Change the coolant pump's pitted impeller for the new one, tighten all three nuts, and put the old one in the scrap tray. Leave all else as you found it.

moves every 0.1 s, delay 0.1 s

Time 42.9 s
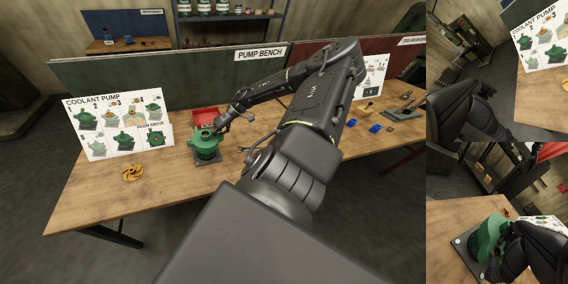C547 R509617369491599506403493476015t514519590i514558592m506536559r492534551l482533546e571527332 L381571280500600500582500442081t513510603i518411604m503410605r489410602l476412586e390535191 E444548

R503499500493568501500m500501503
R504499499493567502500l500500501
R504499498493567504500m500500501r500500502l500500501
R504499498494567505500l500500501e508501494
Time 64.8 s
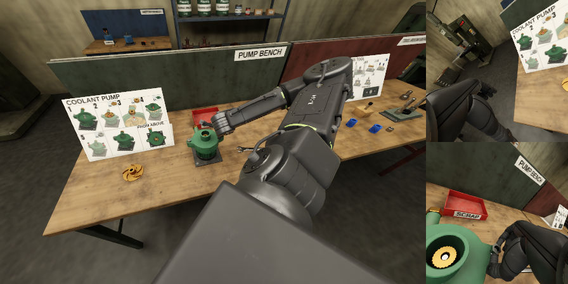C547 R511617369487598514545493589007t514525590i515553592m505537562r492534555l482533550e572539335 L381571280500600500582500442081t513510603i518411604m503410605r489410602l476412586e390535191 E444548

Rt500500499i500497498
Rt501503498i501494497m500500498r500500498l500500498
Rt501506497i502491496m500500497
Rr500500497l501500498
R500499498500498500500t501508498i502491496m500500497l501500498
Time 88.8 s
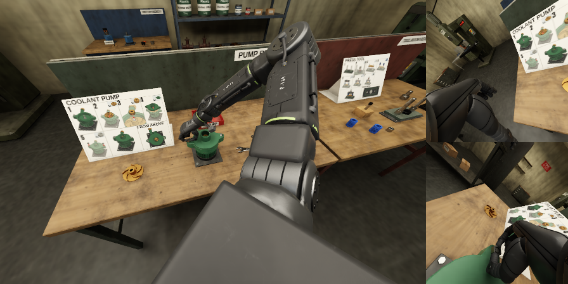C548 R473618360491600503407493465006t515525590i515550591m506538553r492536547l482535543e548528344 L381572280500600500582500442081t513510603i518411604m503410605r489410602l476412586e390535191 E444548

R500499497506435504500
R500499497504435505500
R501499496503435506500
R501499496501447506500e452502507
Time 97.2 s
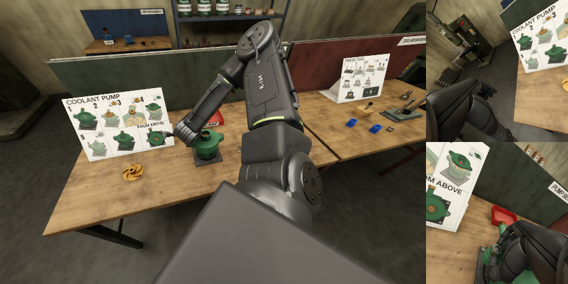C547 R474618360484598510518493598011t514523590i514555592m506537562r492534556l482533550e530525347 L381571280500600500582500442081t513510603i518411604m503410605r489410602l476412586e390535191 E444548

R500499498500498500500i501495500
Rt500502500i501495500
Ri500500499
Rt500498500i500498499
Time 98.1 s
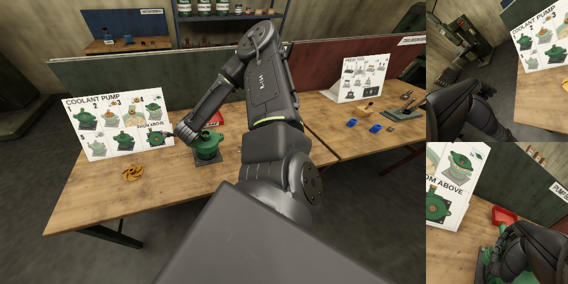C547 R474618360484598509516493599005t515526590i515551592m506537560r492534553l482533548e531525347 L381571280500600500582500442081t513510603i518411604m503410605r489410602l476412586e390535191 E444548

R500498499501465496500r500500498e527495496
R500498500501447494500m500500497r500500498l500500498e538491492
R499498500502438493500r500500498l500500498e536486489
R499499499503435494500e528485488
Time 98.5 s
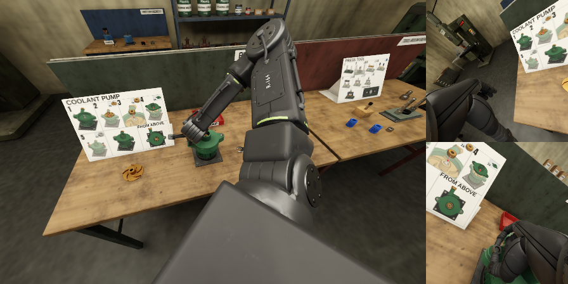C547 R474618360485599505484493598005t514526590i517551592m506537557r492534551l483533546e538524346 L381571280500600500582500442081t513510603i518411604m503410605r489410602l476412586e390535191 E444548

R499498499505434494500t502509496m500500498r500500498l500500498
R499498498506433495500
R498498498507433496500
R499499497507434497500t503510496m500501499r500501499l500501499
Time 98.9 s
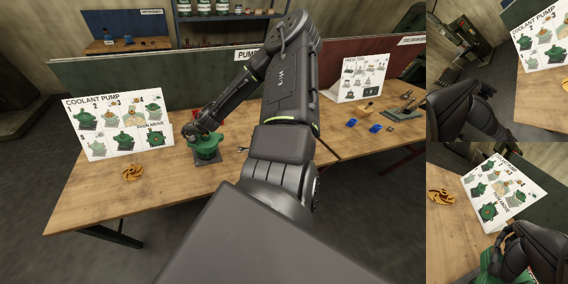C547 R473618360492600501414492551005t513526590i517549592m506537554r492533549l482533544e547520342 L381571280500600500582500442081t513510603i518411604m503410605r489410602l476412586e390535191 E444548

R499499497507434498500
R499499496507434500500
R499499496507434501500e496531512
R500499496506434503500r500501499l500501500e487529513
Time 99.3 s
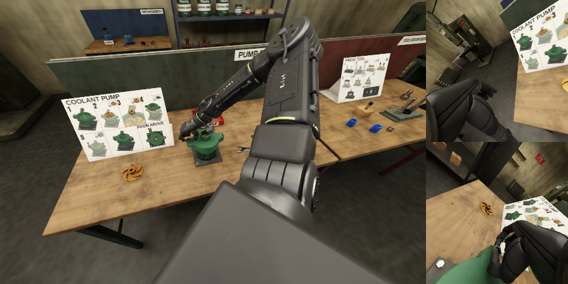C547 R473618360492600503404493474006t514525590i517549592m506538553r492534548l482534543e547527344 L381571280500600500582500442081t513510603i518411604m503410605r489410602l476412586e390535191 E444548

R501498497505435504500
R500498496504435505500
R500498496503435507500
R500499496501447506500
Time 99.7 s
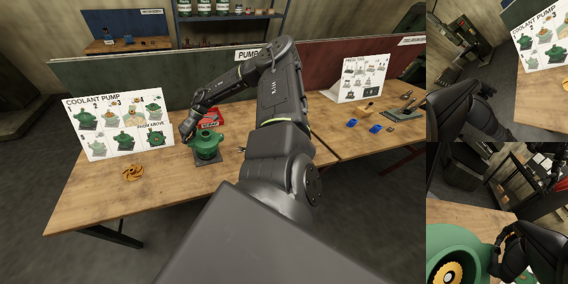C547 R473618359487599502441494419006t514526590i517550592m506538553r492535547l482535543e542533347 L381572280500600500582500442081t513510603i518411604m503410605r489410602l476412586e390535191 E444548

R500499497500467504500r499501500
Rt501505498i500496498
Rt499500500i500500501r500499500
R500499498501501500500t500499500i500501500r501499500
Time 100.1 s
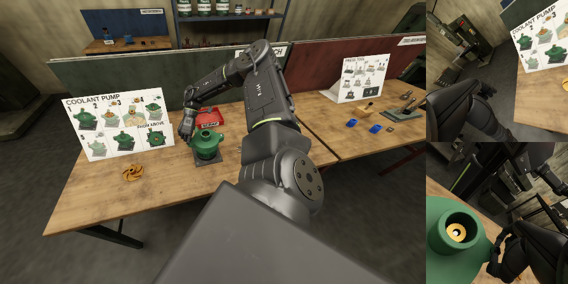C547 R473617359482598495485493401006t515525590i517550592m506538553r491536547l482535543e532535349 L381572280500600500582500442081t513510603i518411604m503410605r489410602l476412586e391535191 E444548

Rt500498500i500502500
R500499498500516498500t500498499i500502499
R500499499499536496500t499496500i500503500e523493496
R501499500498554495500t499494500i499507500m500499504r500500502l500500502
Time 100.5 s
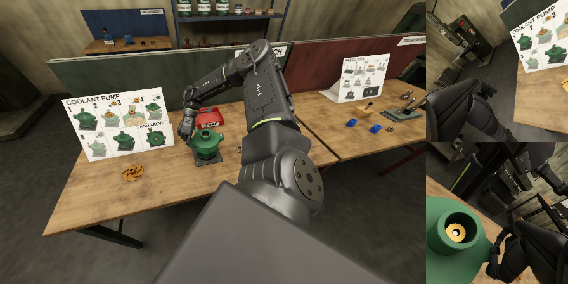C547 R473617359482598497481493402009t515523590i517552592m506538553r492535547l482535543e532534349 L381572280500600500582500442081t513510603i518411604m503410605r489410602l476412586e391535191 E444548

R501499500496563495500i498506499m500499506r499499505l500498504
R501499500495566496500t500499500i498504499m500499506l500499503
R500499499494566497500t500502500i498501499m500500505l501498504
R500499499493566498500t500503500r500500502
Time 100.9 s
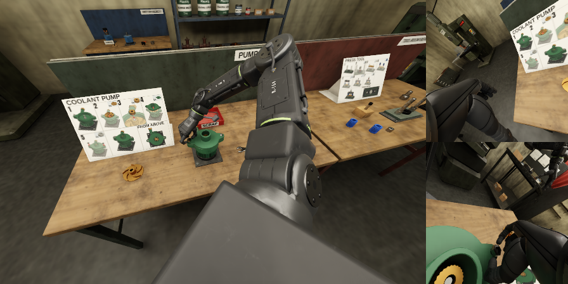C547 R473618360489599503424493436017t514518590i516558591m506537558r492534551l482534546e544531346 L381571280500600500582500442081t513510603i518411604m503410605r489410602l476412586e390535191 E444548

R501499499493566499500i499500500m500500502r500500502
R503499500493567500500l500500502
R504499500493567501500m500500501r500500502
R505499499493567502500
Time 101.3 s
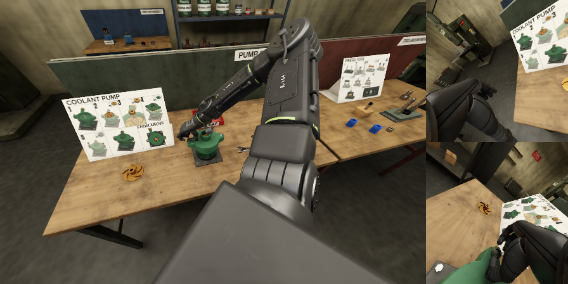C547 R472618360493600501401492508015t514520591i514558591m506537562r492534554l482533549e548523343 L381572280500600500582500442081t513510603i518411604m503410605r489410602l476412586e390535191 E444548

R505499498494566503500e489500503
R504500498495566504500e486510508
R504500497496566505500e480517512
R503500497498566506500e469518514
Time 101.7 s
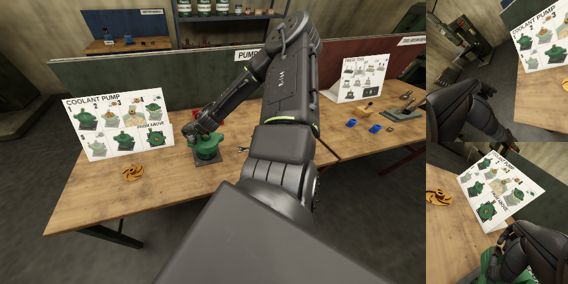C547 R473618360489599500436493577015t514521590i514558591m506537562r492534555l482533550e545521343 L381572280500600500582500442081t513510603i518411604m503410605r489410602l476412586e390535191 E444548

R502499496499566507500e457515513
R501499496500552505500
R500499496500531503500
R500500497501512501500t501505500i501495500
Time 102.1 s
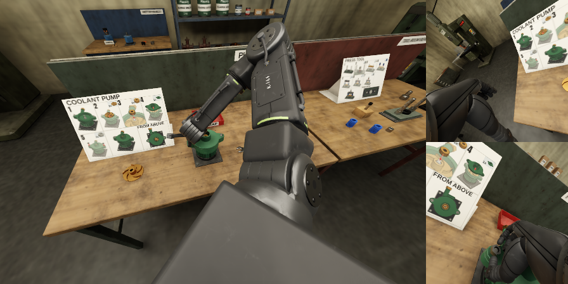C547 R474618360484598508506493600015t514521590i514558591m506537562r492534555l482533550e535526347 L381572280500600500582500442081t513510603i518411604m503410605r489410602l476412586e390535191 E444548

R501500498500502501500
R501499499500498500500
R500499499500497500500i500495500
Rt500501500
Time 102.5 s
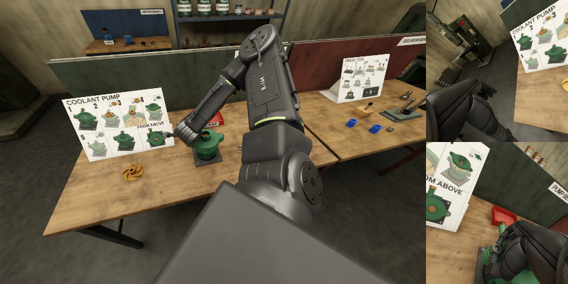C547 R474618360484598510516493598008t515525591i515554591m506537562r492534555l482533550e532527347 L381572280500600500582500442081t513510603i518411604m503410605r489410602l476412586e390535191 E444548

R500500499t500502500i499500500
Rt500500499i501498499
Rt500503498i501494497m500500498r500500498l500500499
Rt501507496i502490495m500500497l501500498
R500499499t501508496i502490495r500500497
